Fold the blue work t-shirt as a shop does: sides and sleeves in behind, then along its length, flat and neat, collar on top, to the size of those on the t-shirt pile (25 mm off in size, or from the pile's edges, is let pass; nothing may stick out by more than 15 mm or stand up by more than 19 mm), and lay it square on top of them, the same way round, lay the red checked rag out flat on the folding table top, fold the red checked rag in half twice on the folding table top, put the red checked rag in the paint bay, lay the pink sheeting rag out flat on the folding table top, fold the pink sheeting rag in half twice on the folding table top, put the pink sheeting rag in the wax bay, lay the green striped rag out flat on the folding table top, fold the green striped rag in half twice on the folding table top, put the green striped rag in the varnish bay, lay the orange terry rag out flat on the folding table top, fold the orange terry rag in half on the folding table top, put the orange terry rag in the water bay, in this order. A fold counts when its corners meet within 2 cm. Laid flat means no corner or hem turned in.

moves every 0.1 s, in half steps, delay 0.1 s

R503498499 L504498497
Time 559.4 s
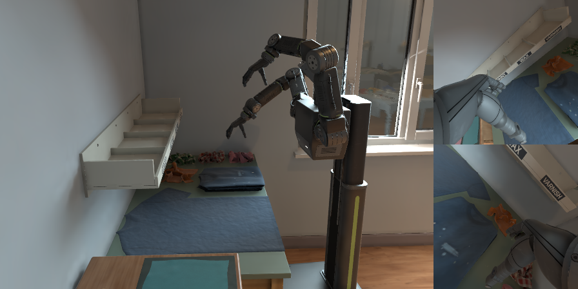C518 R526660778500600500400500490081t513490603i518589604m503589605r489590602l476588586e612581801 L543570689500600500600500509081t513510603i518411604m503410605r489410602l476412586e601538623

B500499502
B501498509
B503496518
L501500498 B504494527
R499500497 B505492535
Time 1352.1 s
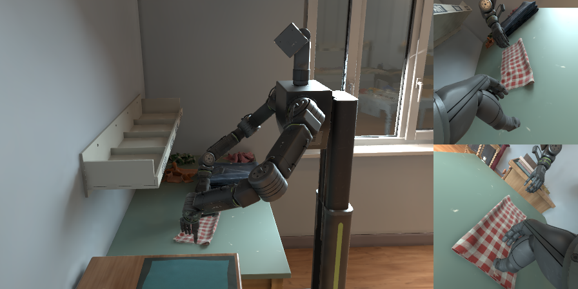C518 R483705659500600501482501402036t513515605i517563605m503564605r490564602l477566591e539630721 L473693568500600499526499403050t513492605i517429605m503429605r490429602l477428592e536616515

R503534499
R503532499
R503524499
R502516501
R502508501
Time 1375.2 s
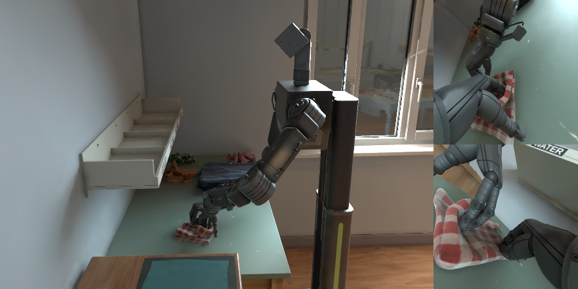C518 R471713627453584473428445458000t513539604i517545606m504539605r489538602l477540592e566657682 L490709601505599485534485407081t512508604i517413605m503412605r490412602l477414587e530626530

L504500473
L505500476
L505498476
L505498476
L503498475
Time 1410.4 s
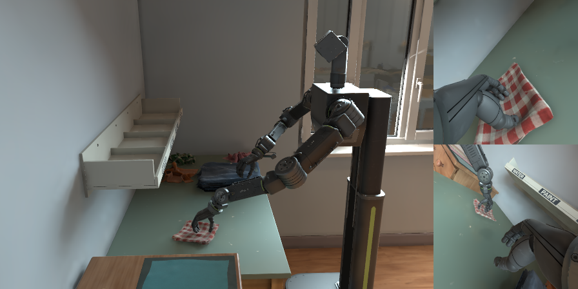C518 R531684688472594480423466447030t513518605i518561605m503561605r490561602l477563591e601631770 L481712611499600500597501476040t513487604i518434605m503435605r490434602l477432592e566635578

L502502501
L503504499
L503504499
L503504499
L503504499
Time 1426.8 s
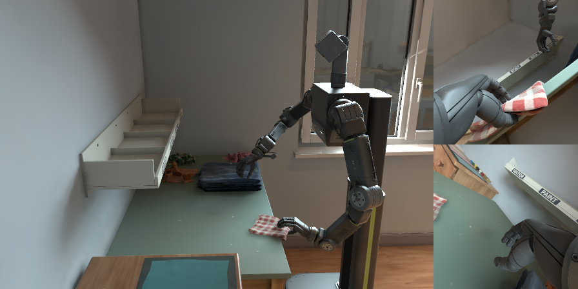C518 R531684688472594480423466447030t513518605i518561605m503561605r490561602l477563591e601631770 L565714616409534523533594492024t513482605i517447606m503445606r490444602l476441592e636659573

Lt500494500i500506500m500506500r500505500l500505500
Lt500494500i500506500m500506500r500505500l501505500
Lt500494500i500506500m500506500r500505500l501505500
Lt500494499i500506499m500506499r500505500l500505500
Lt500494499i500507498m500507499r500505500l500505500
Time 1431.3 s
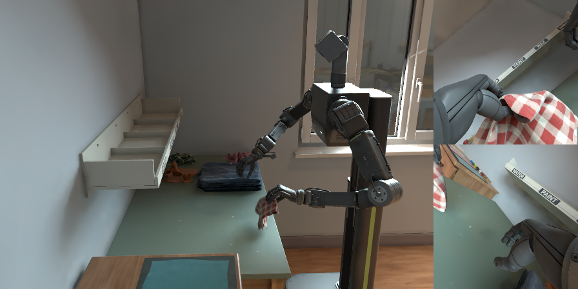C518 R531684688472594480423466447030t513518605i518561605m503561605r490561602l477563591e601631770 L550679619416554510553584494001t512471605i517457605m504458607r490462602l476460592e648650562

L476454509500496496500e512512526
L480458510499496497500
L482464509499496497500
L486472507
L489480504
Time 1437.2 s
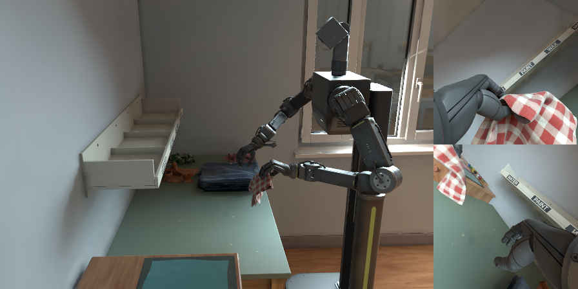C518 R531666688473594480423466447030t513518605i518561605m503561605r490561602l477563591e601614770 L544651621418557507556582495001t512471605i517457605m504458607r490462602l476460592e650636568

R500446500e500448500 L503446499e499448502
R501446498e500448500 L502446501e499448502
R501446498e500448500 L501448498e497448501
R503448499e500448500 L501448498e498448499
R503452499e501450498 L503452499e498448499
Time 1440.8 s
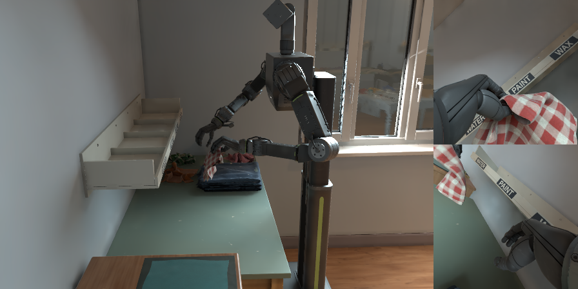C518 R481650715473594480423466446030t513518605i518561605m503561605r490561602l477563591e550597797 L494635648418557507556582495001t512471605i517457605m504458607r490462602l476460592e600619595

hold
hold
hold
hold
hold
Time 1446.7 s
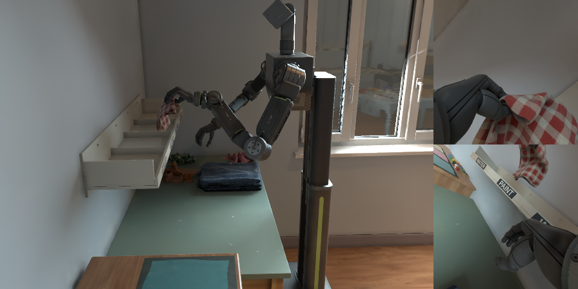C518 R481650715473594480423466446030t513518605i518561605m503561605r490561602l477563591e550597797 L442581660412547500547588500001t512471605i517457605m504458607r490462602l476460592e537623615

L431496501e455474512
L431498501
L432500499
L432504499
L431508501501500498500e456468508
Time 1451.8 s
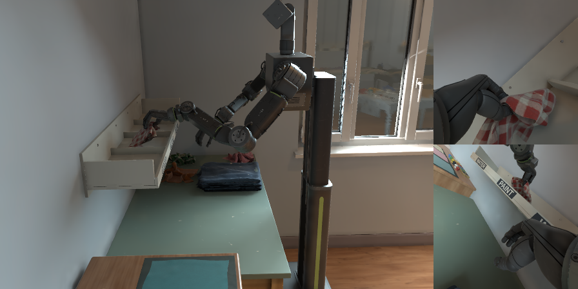C518 R481650715473594480423466446030t513518605i518561605m503561605r490561602l477563591e550597797 L421610660435576500576565499001t512471605i517457605m504458607r490462602l476460592e524613613

L521524497500500482500
L519526498500500482500
L516524499499500484500
L512522497500500485500e495494496
L510516498501500489500e495494496
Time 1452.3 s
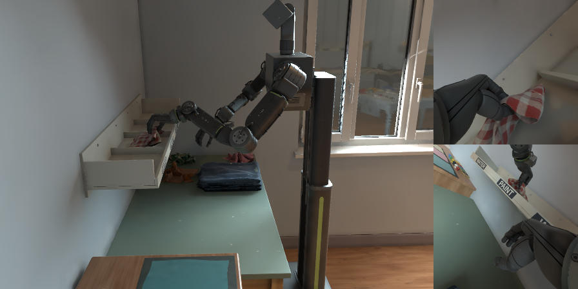C518 R481650715473594480423466446030t513518605i518561605m503561605r490561602l477563591e550597797 L425616660445584500584555499000t512471605i517457605m504458607r490462602l476460592e525613612

L507510499500500491500
L504506500
hold
hold
hold
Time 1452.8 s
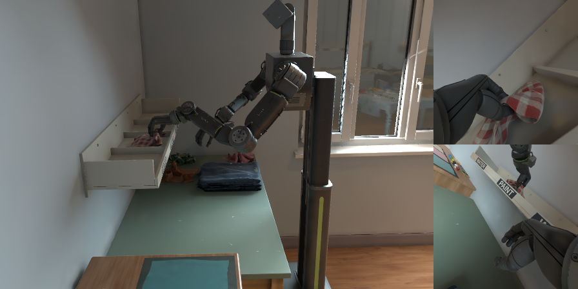C518 R481650715473594480423466446030t513518605i518561605m503561605r490561602l477563591e550597797 L426618660449586500586551499000t513471605i517457605m504458607r490462602l476460592e524613612

hold
hold
L504498497
hold
L504498497
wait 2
L505502498501500503500t502482493i500508497m500506496r500499500l500498500
L507504499t501495497i501496500m499494499r499491501l498491501
L509504500t500510500i500486501m499485500r498476502l499478501
L512504499t500516500i500480500m499477501r499479500l500477500
L512502499t500518500i500482499m500482499r501486499
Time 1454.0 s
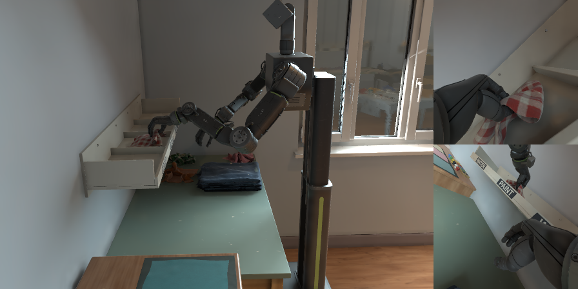C518 R481650715473594480423466446030t513518605i518561605m503561605r490561602l477563591e550597797 L427619660448586500586552499011t513473604i518450606m503449607r488448604l475446593e525614612

L512500499t500510500i500489499m500490498r501493498
L514498498t500503500m500498498r501495499l501496499
L519498498i500499500r500496500
L523496498
L528494497
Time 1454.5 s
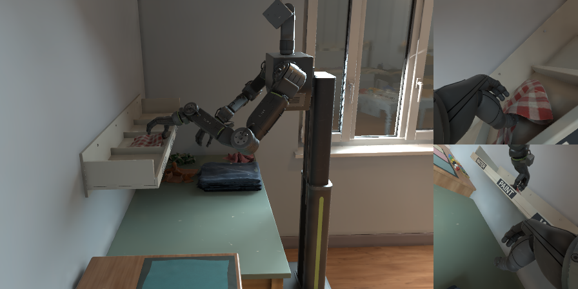C518 R481650715473594480423466446030t513518605i518561605m503561605r490561602l477563591e550597797 L429619660448586500586552499038t513486605i518435605m503435605r490436602l477433592e527615611

L529490498
L532488497
L530488496
L529486496
L528484497
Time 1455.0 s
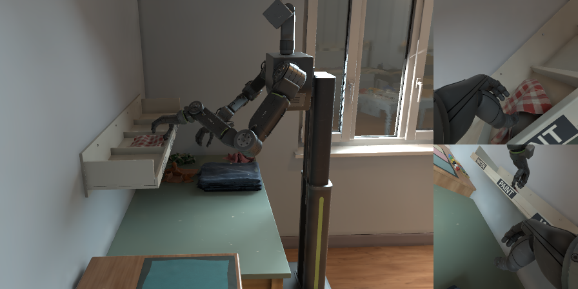C518 R481650715473594480423466446030t513518605i518561605m503561605r490561602l477563591e550597797 L435617660448586500586552499038t513486605i518435605m503435605r489435602l477433592e530616609

L528482497
L528480497
L529476498
L529468498
L529462498
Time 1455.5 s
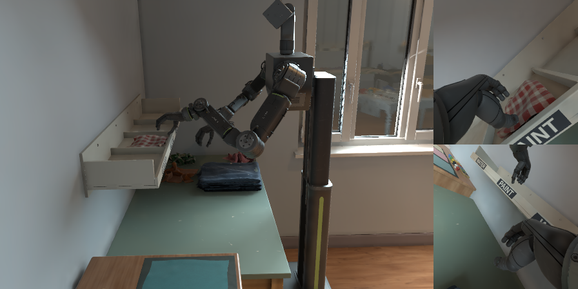C518 R481650715473594480423466446030t513518605i518561605m503561605r490561602l477563591e550597797 L440613660448586500586552499038t513486605i518435605m503435605r489435602l477433592e531617607

L529454498e492490494
L527452499e487488494
L524452500
L520460500
L513472500
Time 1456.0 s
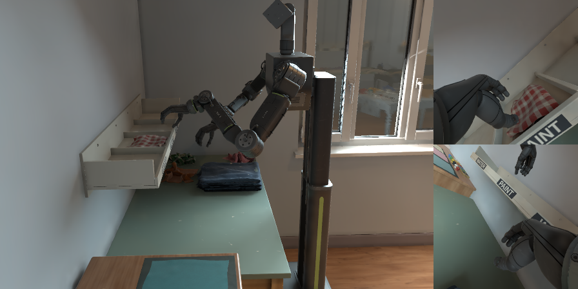C518 R481650715473594480423466446030t513518605i518561605m503561605r490561602l477563591e550597797 L445604660448586500586552499038t513486605i518435605m503435605r489435602l477433592e529615607

hold
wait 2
L503498499
hold
L499498497t500494500i500504500m500505500r500505500l500506500
L493496492502502501500
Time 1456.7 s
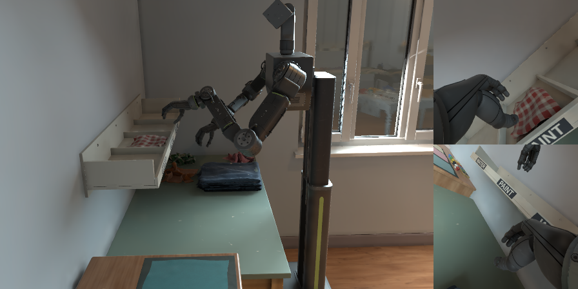C518 R481650715473594480423466446030t513518605i518561605m503561605r490561602l477563591e550597797 L446602660448586500586552499038t513486605i518435605m503436605r489435602l477433592e529614607

L483496483502506501500i500505500m500505500r500505500
L473494477502512501500t500495500i500504500m500505500r500505500l500505500
L462494467500516500500i500504500m500504500r500504500
L452492462500520500500t500499500i500500501m501500500
L447492458501524498500t500494499i500503500m500501500
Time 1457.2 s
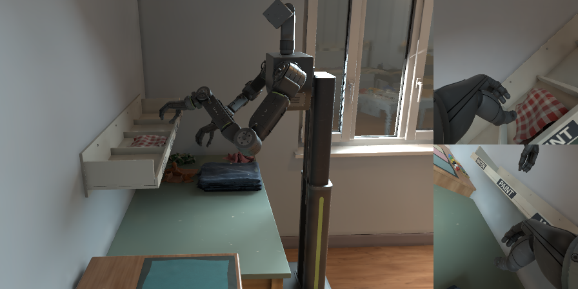C518 R481650715473594480423466446030t513518605i518561605m503561605r490561602l477563591e550597797 L441601656449586504586551494023t513478605i518442605m503443605r489443602l477442592e528611602

L443494456501526498500t500499500i500502500m500501500
L442494455501526498500t500495499i500504499
L442496455499526497500t500502500i500501500
L442498455499528497500
L440498454497528496500
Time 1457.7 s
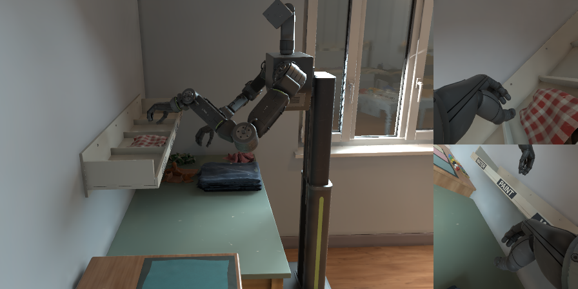C518 R481650715473594480423466446030t513518605i518561605m503561605r490561602l477563591e551597797 L429601648452587513584550478018t513475604i518445605m503444605r489444602l477442592e524603594

L440502454498530495500
L439504456498530495500
L437508455498530495500
L437508455496530494500
L440508459496530494500
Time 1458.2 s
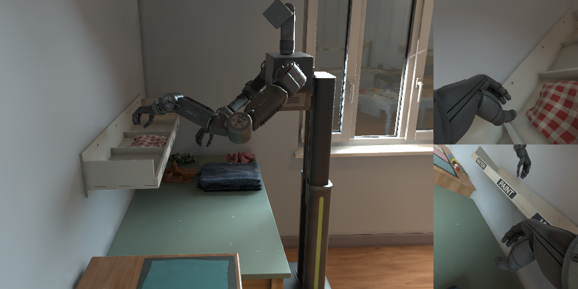C518 R481650715473594480423466446030t513518605i518561605m503561605r490561602l477563591e551597797 L415603639461589521579545457020t513477604i518444605m503444605r489444602l477442592e517592591

L444508463496528494500
L456508471497522496500
L467506480499516497500
L481502489498512499500
hold
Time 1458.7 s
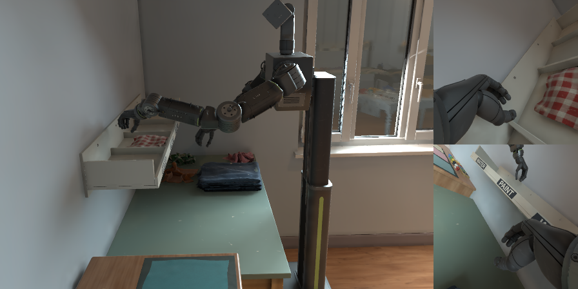C518 R481650715473594480423466446030t513518605i518561605m503561605r490561602l477563591e551597797 L406604633467591525573541445020t513477604i518444605m503444605r489444602l477442592e509584599

hold
L503498499
hold
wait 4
L506498501
hold
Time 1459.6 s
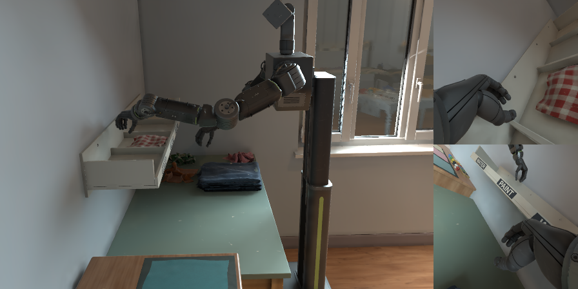C518 R481650715473594480423466446030t513518605i518561605m503561605r490561602l477563591e551597797 L405604633468591525572541444020t513477604i518444605m503444605r489444602l477442592e508583599

hold
hold
L504498506500498500500t500498500i500503500m500502500r500503500l500503500
L507498514500496500500t500496500i500505500m500505500r500505500l500505500
L512498526500492500500i500505500r500505500l500505500
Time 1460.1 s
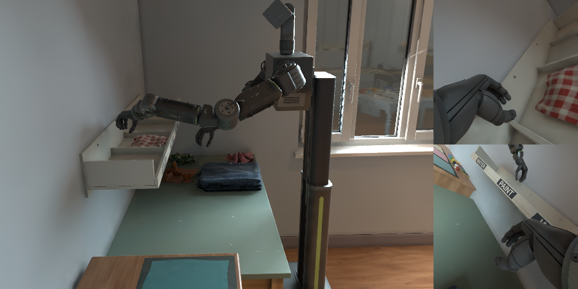C518 R481650715473594480423466446030t513518605i518561605m503561605r490561602l477563591e551597797 L405604634468591525572541445015t513475604i518448606m503447605r489447602l476446592e508584599

L516498536500488500500t500496500i500505500m500505500r500505500l500505500
L521502545500484500500t500496500i500503500e510512489
L522502552500480500500t499500500i500501500m500501500
L526504558500478500500t500495499i500504499m500502500
L527506561500476500500t500499500i500501500m500501500
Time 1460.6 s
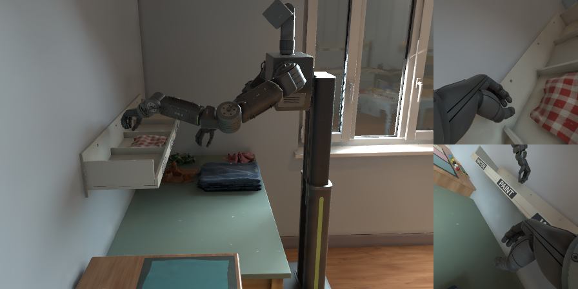C518 R481650715473594480423466446030t513518605i518561605m503561605r490561602l477563591e551597797 L409605644465592520579540454006t513470604i518453605m503451605r489451602l476450592e511587597

L526506563500476500500t500496499i500503499
L526506563500476500500t500500501i500498500
L526506563502474501500
L527508561500474500500
L523512559500472500500
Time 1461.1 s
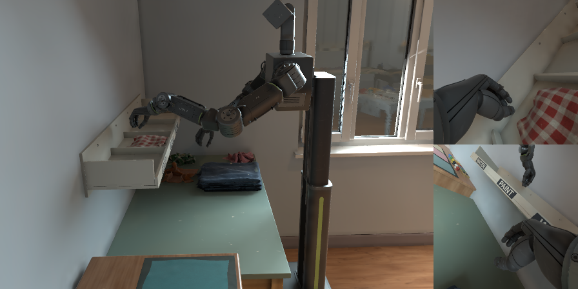C518 R481650715473594480423466446030t513518605i518561605m503561605r490561602l477563591e551597797 L413607655462592514586540468006t513470605i518451605m503452605r489451602l476450592e512592601

L523514559500472500500
L521520558500470500500
L523522555500470500500
L521530550502474501500
L520538542502478501500
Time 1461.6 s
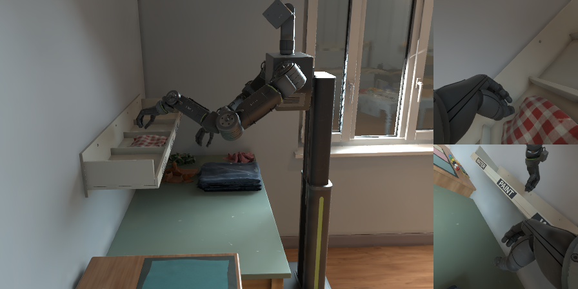C518 R481650715473594480423466446030t513518605i518561605m503561605r490561602l477563591e551597797 L417611667461592506591540486006t513470605i518451605m503452605r489451602l476450592e512599613

L513548528
L508556515500492500500
L503556504
L504550502
L504538497e505506503
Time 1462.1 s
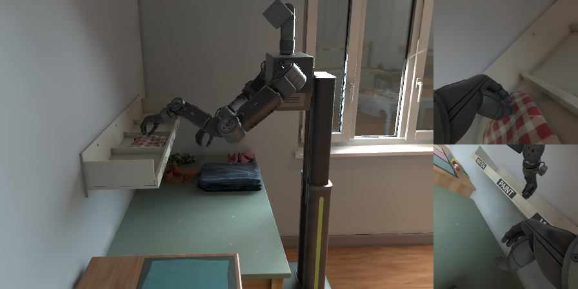C518 R481650715473594480423466446030t513518605i518561605m503561605r490561602l477563591e551597797 L418622671460592504591540492006t513470605i518451605m503452605r489451602l476450592e514604618

L504528497
hold
hold
hold
hold
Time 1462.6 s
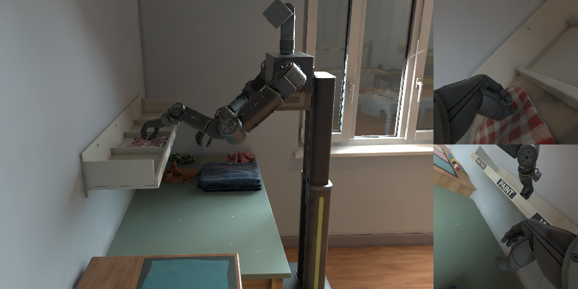C518 R481650715473594480423466446030t513518605i518561605m503561605r490561602l477563591e551597797 L418626670460592504591540492006t513470605i518451605m503452605r489451602l476450592e515605618

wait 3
L502498496
hold
hold
L502500496
hold
L504502497
L503504499
L503504499
L503504499
hold
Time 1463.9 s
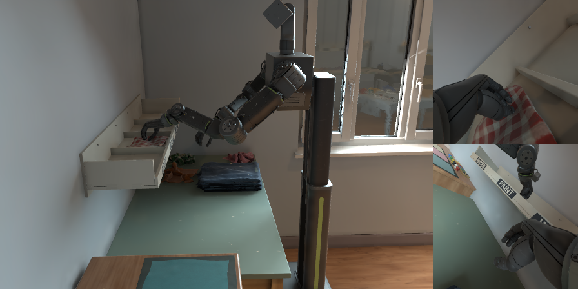C518 R481650715473594480423466446030t513518605i518561605m503561605r490561602l477563591e551597797 L418626670460592504591540492005t513469605i518451605m503452605r489451602l476450592e515605618

hold
Lt500502500
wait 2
L501494498t499503500
L501486498
L501474498
L502464496
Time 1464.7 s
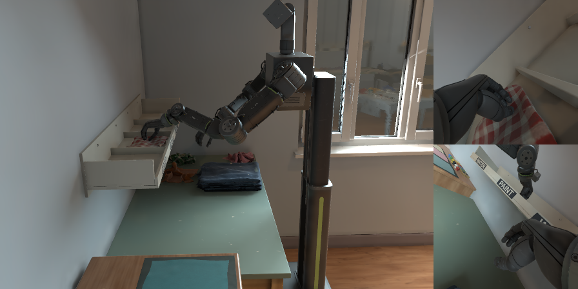C518 R481650715473594480423466446030t513518605i518561605m503561605r490561602l477563591e551597797 L418625670460592504591540492007t512471604i518451605m503452605r489451602l476450592e515604618

L504454495t500499500r500501500l500501500
L506446492499502502500t501493498i500503499m500502499r500505500l500505500
L508444482t502488496i500505498m500503499
L509444471500504504500t500500501i500500501m500499500r500499500l501499500
L512450459500506504500i500498501r500496500
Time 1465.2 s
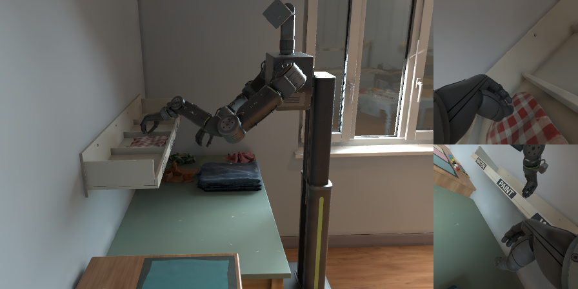C518 R481650715473594480423466446030t513518605i518561605m503561605r490561602l477563591e551597797 L419616669459591504591541491000t513464602i518454604m503454604r489455602l476454592e513602614

L515454454500508504500m500498501l500496500
L516458452500508504500l500498500
L517460450502510505500t500501500
L517462450502512505500
L518464451502514505500
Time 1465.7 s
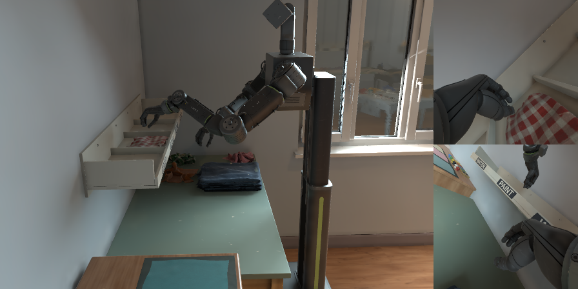C518 R481650715473594480423466446030t513518605i518561605m503561605r490561602l477563591e551597797 L421606659456590507588544485006t512470605i518452605m503451605r489451602l477449592e516600604

L518468453500514504500
L518472457501514503500e514480447
L513480467501512503500e511480457
L511484476501510503500
hold
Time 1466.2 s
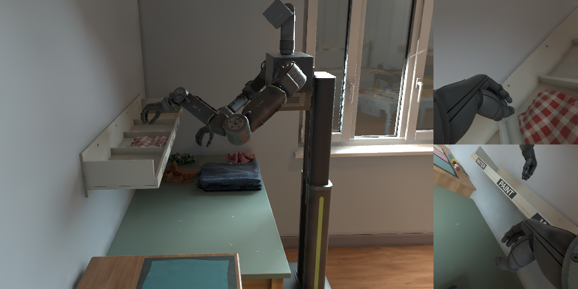C518 R481650715473594480423466446030t513518605i518561605m503561605r490561602l477563591e551597797 L424601651455588511586547478006t512470605i518452605m503451605r489451602l477449592e519597594

L505496494
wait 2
L503498499
hold
Rt500497500i500503500m500503500r500503500l500503500 L508498497t500505500i500495500m500495500r500495500l500495500
R504500497 L517498497t500510500i500489500m500489500r500492499l500492500
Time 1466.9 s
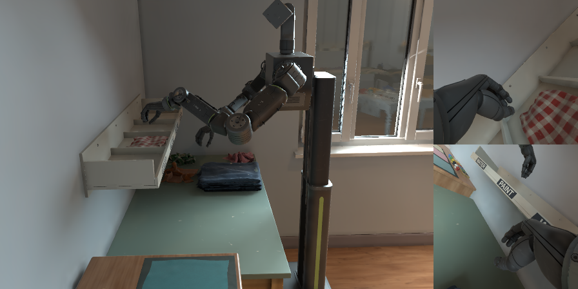C518 R481650715473594480423466446030t513518605i518561605m503561605r490561602l477563591e551597797 L424600650455588512585547477006t512470605i518452605m503451605r489451602l477449592e519596593

R505500494500502500500 L531498495500502500500t500514500i500485500m500486500r500488500l499487500
R505498489 L546496491i500489500m500489500r500489500l500490500
R506498487503504499500 L561496487500504500500l500493500
R505498485503506499500 L575498482500504500500
R507498481504508497500 L584498480500506500500
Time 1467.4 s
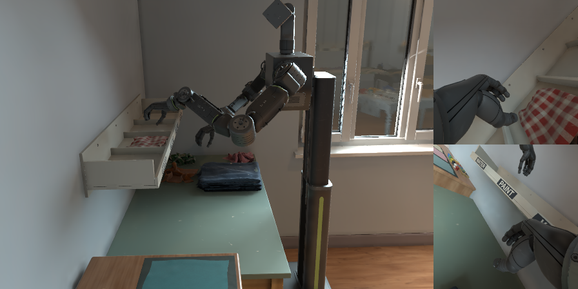C518 R482650713473594481422467447036t513515605i518564605m503564605r489564602l477566591e550599796 L434600648454588513585547475036t512485605i518437605m503436605r489436602l477435592e525598587

R507498479503508499500 L590500482500508500500
R507498479503508499500 L592500483501510498500
R510498478501510498500 L591500485501510498500
R510498478502510496500 L591504485500512496500
R511498476502512496500 L590510482498514495500
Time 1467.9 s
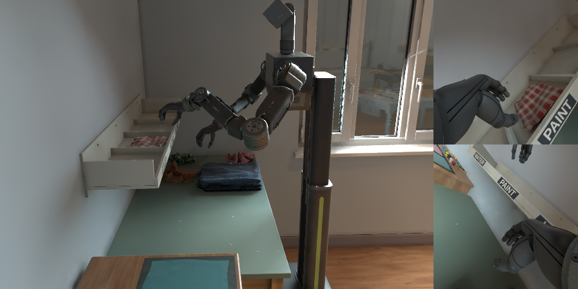C518 R483650709473595484418469452036t513515605i518564605m503564605r489564602l477566591e550603792 L452600645456588516583547470036t512485605i518436605m503436605r489436602l477435592e537597576

R508498477502512496500 L587522483496514494500
R508498477502512496500 L580534484497516492500
R507498479502512496500 L575546486496516489500
R509498480501512498500 L567554489496518489500
R509496480501514498500 L560560490494518489500
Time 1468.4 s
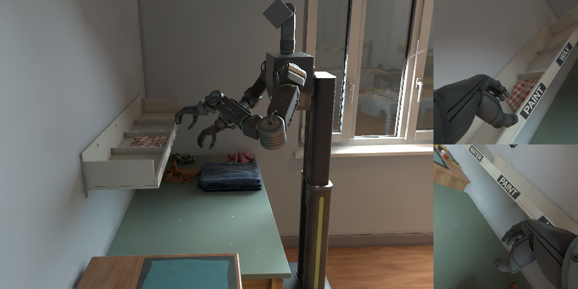C518 R485650705474596487414471458036t513515605i518564605m503564605r489564602l477566591e549608787 L467606642461590518582543461036t512485605i518436605m503436605r489436602l477435592e550592567

R512496479501514498500 L553568491494518489500
R512496479503514499500 L545574493494518489500
R513496477501512498500 L539580492494518489500
R513496477501512498500 L530582492493516490500
R513498477501512498500 L526584492493516490500
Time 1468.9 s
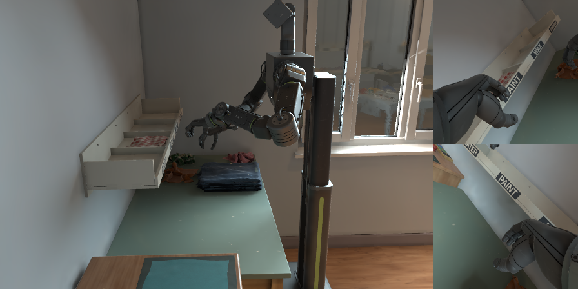C518 R487649700474596490410473467036t513515605i518564605m503564605r489564602l477566591e549613781 L476621641470594519579535449036t512485605i518436605m503436605r489436602l477435592e557589563

R513498477501510498500 L520584494495514491500
R512496479501510498500 L516584494494514493500
R510496483501508498500 L511582496494512493500
R509496485500506500500e491512481 L510576498494510493500
R508496488500504500500e492508485 L508562502495508496500e489512508
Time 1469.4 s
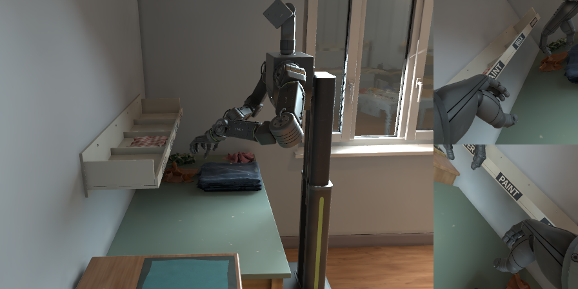C518 R489649695475597493407474473036t513515605i518564605m503564605r489564602l477566591e549617776 L480641639478596517575528440036t512485605i518436605m503436605r489436602l477435592e557591564

R506496492500504500500 L508546502497506496500e490508507
R504496495 L504528502
L504514502498502499500
hold
hold
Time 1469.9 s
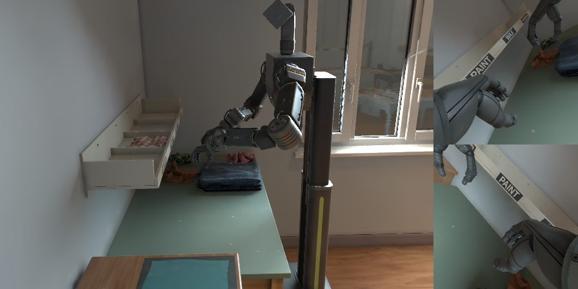C518 R489648694475597493407474475036t513515605i518564605m503564605r489564602l477566591e548618774 L481647639480597516574526437036t512485605i518436605m503436605r489436602l477435592e556592565

R502500501
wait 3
L503500504
L502500505
hold
R503500504
hold
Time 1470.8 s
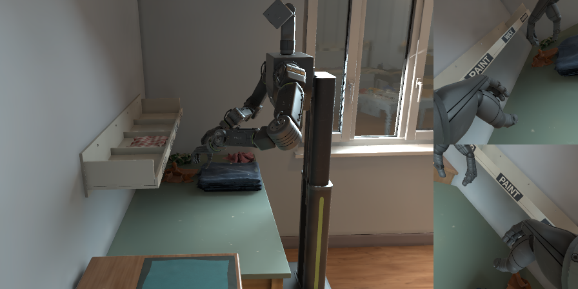C518 R489648694475597493407474475036t513515605i518564605m503564605r489564602l477566591e548618774 L480647640480597516574526437036t512485605i518436605m503436605r489436602l477435592e556593565

hold
R502498501
hold
R502506501e498508499 L504506502e498508499
R502522501e500522500 L502522501e498522499
R502542501e500538500 L502540501e499540502
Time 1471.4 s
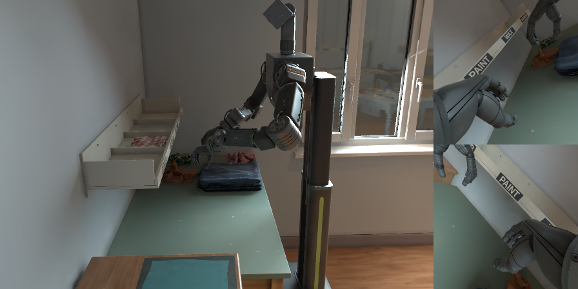C518 R489650694475597493407474475036t513515605i518564605m503564605r489564602l477566591e548619774 L481649640480597516574526437036t512485605i518436605m503436605r489436602l477435592e556594565

R502558501e503550499 L502556501e499554502
R502564501e503556499 L502564501e501560503
R504562502e503556499 L502562501e499560502
R504556502e500556500 L502556501e499556502
R504552502e500554500 L504552502e498554499
